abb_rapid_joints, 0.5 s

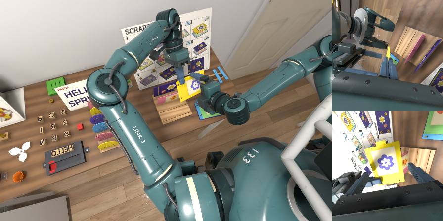R joints 104 6 -99 123 -134 87 14, 399 85 1067, 75 26 -61, -58 -20 -79, 110. L joints 108 29 -109 74 -39 103 -27, 433 137 1083, -58 -20 -79, 74 26 -61, 0. Torso joints 416. Base. Camera 125 271 1596, 35 -10 -93, -17 -98 4
T_ROB_R: MoveAbsJ [103.6,5.9,-98.5,123.4,-134.1,87.0,14.4], vmax, fine, tool0;
T_ROB_R: g_MoveTo 110.0;
T_ROB_L: MoveAbsJ [107.7,29.1,-109.2,74.4,-39.0,102.8,-26.7], vmax, fine, tool0;
T_ROB_L: g_MoveTo 0.3;
Set_torso [416.2];
Set_base [0.0,0.0,0.0];

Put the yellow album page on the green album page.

T_ROB_R: MoveAbsJ [102.0,6.6,-100.7,120.6,-136.7,83.8,12.9], vmax, fine, tool0;
